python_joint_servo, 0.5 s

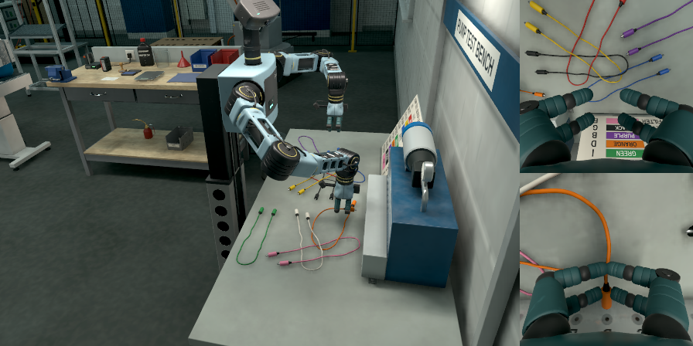R joints 61 51 -91 104 67 -73 -33, 416 -206 32, -2 0 -100, 0 100 0, 0, tips 19 -5 108, 19 6 109, -19 12 107, -19 -12 107. L joints 78 54 -85 131 81 -91 -12, 349 148 195, 0 0 -100, 0 100 0, 29, tips 19 23 109, 19 -23 110, -19 -23 110, -19 23 110. Torso joints 813. Base. Camera 482 -1443 917, -25 83 -50, 97 25 -6
right.servo_j([1.065, 0.889, -1.583, 1.813, 1.169, -1.274, -0.585])
right.gripper.move(0.000)
right.move_thumb(0.019, -0.005, 0.108)
right.move_index(0.019, 0.006, 0.109)
right.move_middle(-0.019, 0.012, 0.107)
right.move_ring(-0.019, -0.012, 0.107)
left.servo_j([1.358, 0.935, -1.481, 2.293, 1.420, -1.588, -0.218])
left.gripper.move(0.029)
left.move_thumb(0.019, 0.023, 0.109)
left.move_index(0.019, -0.023, 0.110)
left.move_middle(-0.019, -0.023, 0.110)
left.move_ring(-0.019, 0.023, 0.110)
torso.move(0.813)
base.move(0.000, 0.000, 0.000)

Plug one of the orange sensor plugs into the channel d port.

right.servo_j([1.058, 0.875, -1.584, 1.778, 1.162, -1.254, -0.605])
right.move_thumb(0.019, 0.008, 0.096)
right.move_index(0.019, -0.013, 0.089)
right.move_middle(-0.019, -0.006, 0.091)
right.move_ring(-0.019, 0.006, 0.091)
left.servo_j([1.358, 0.935, -1.482, 2.294, 1.419, -1.589, -0.217])
